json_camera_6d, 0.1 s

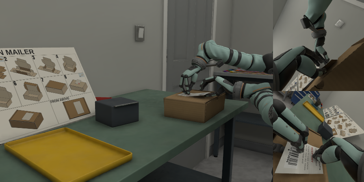R 212 5 1063, -7 99 14, -90 0 -44, 0, tips 11 41 102, 18 38 104, 2 41 104. L 270 1 1022, -72 44 53, 46 88 -10, 16, tips 13 -24 104, 18 -52 105, 4 -52 105. Base. Camera 276, 0 -98 -18
{"right": {"position": [0.212, 0.005, 1.063], "rotation": [0.435, 0.154, -0.887, -0.898, 0.002, -0.440], "gripper": 0.000, "thumb": [0.011, 0.041, 0.102], "index": [0.018, 0.038, 0.104], "middle": [0.002, 0.041, 0.104]}, "left": {"position": [0.270, 0.001, 1.022], "rotation": [0.514, -0.173, 0.840, 0.465, 0.879, -0.103], "gripper": 0.016, "thumb": [0.013, -0.024, 0.104], "index": [0.018, -0.052, 0.105], "middle": [0.004, -0.052, 0.105]}, "base": [0.000, 0.000, 0.000]}

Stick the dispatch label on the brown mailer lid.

{"right": {"position": [0.212, 0.008, 1.065], "rotation": [0.434, 0.153, -0.888, -0.899, 0.006, -0.439], "gripper": 0.001, "thumb": [0.016, 0.059, 0.093], "index": [0.016, 0.026, 0.098], "middle": [0.005, 0.036, 0.101]}, "left": {"position": [0.273, 0.000, 1.021], "rotation": [0.514, -0.173, 0.840, 0.465, 0.879, -0.104], "gripper": 0.018, "thumb": [0.013, -0.022, 0.104], "index": [0.018, -0.052, 0.105], "middle": [0.004, -0.052, 0.105]}, "base": [0.000, 0.000, 0.000]}
